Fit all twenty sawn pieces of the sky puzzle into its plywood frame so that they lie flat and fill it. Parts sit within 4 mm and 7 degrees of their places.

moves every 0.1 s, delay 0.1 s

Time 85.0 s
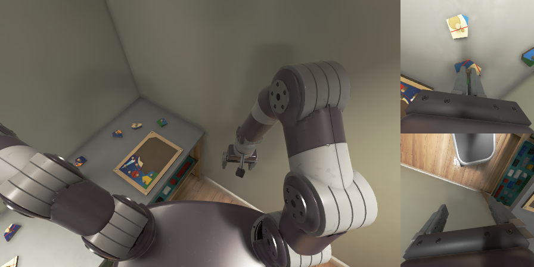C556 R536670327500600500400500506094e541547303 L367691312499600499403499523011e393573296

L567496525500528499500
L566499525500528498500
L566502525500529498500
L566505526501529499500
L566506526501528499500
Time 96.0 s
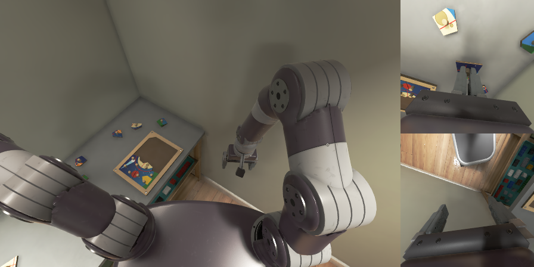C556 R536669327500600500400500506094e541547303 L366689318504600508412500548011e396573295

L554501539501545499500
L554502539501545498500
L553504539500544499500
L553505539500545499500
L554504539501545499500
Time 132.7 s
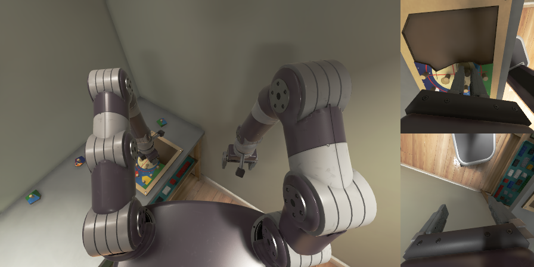C556 R536669326500600500400500506094e540546302 L442702348500600500567500425020e444576338

hold
hold
L501496500
L500491501
L498484503500502501500
L493481509500507501504
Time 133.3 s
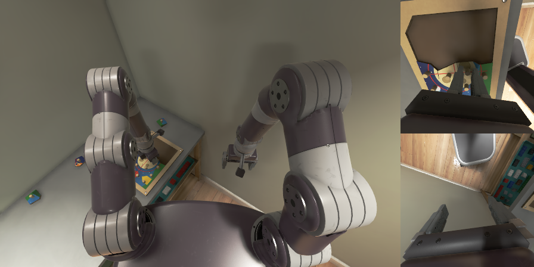C556 R536669326500600500400500506094e540546302 L442699349500600500566500425021e444573336

L487485519501513502500
L481490531501519502508
L475491543501526503500
L471492550501531504511
L468494553500533505500
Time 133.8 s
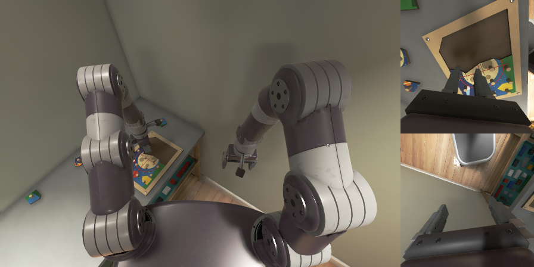C556 R536669326500600500400500506094e540546302 L432693365496600502537503407043e441572335

L468497554500534506512
L468502553500533506500
L470505550500531505500
L473505545500528505500
L478506536500523505500
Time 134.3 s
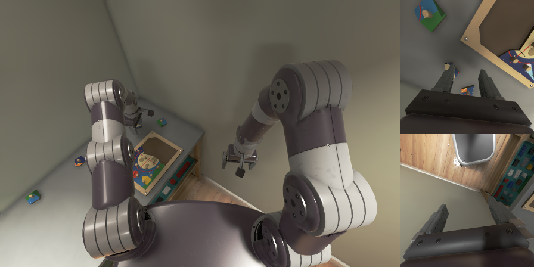C556 R536669326500600500400500506094e540546302 L414694395489599505472502404056e434592340

L484507527500517504500
L490507517501511503506
L495506509501506502500
L499504503
L501501500501500500497
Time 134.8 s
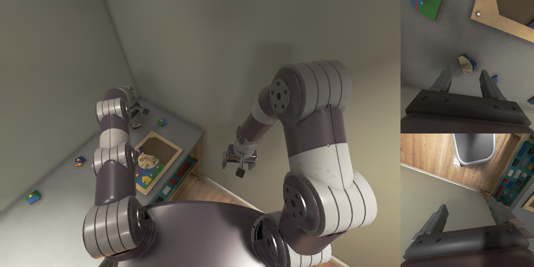C556 R536669326500600500400500506094e540546302 L409698403486599506454499411062e433607341

L501499500501500500500
hold
hold
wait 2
L501499499500500500490
L501502499
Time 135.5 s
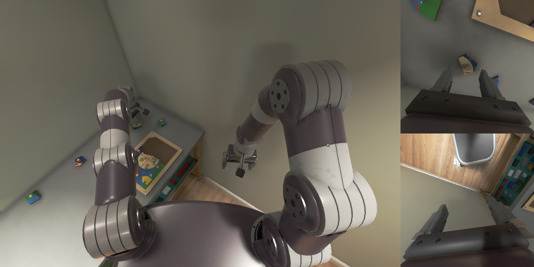C556 R536669326500600500400500506094e540546302 L409698404486599507454500411059e433607341

L501504498500500500481
L501505498
L501505499500500500491
L501505499
L500504499
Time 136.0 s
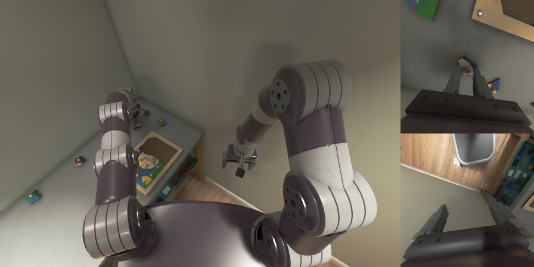C556 R536669326500600500400500506094e540546302 L409701404487599507454500411029e433610341

L500504499
L501504498
hold
hold
hold
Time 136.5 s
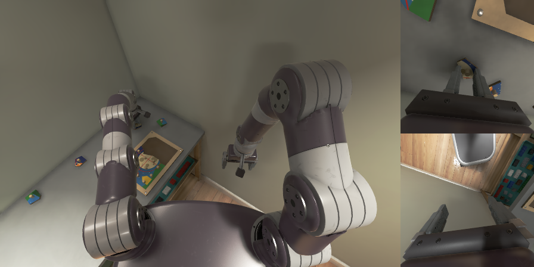C556 R536669326500600500400500506094e540546302 L409703404487599507454500411029e433612341

L500498499500500500471
hold
hold
L501499499
hold
hold
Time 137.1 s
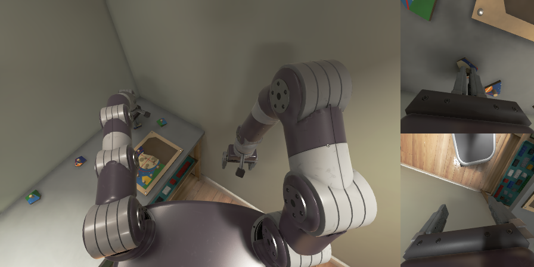C556 R536669326500600500400500506094e540546302 L409703404487599507454500411011e433613341

L501495498501501500500
L501491498501503500500
L502482496500509500500
L505476492499516500500
L508477488499525500500
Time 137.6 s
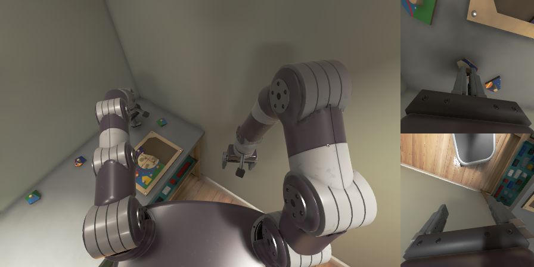C556 R536669326500600500400500506094e540546302 L410698403487599509446501416011e433606341

L510483485500533500500
L512490483500538500500
L513495481499541500500
L512496481499541500500
L512496481499542500500
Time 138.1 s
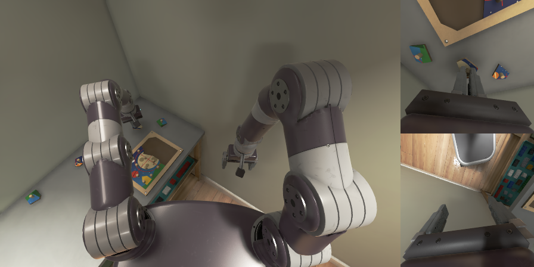C556 R536669326500600500400500506094e540546302 L415692395495599515405500467011e432587339

L513496482500542500500
L514497481500543500500
L513498481500543500500
L513499481499542500500
L512499481499542500500
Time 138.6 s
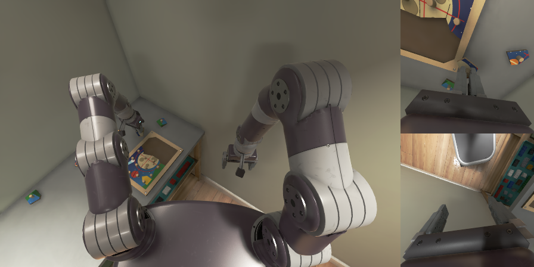C556 R536669326500600500400500506094e540546302 L423691384507599514414499552011e431579336

L512499480500542500500
L512500481500542500500
L512501481500542500500
L512502480500542500500
L512502479500542501500
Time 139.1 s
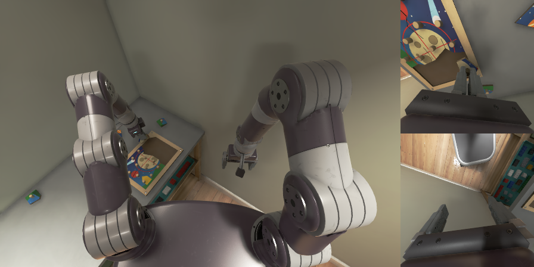C556 R536669326500600500400500506094e540546302 L429692374515599504477499597011e432577335

L512501480500542501500
L511501480499541500500
L509502482499537500500
L508503484500533500500
L507507487500526500500
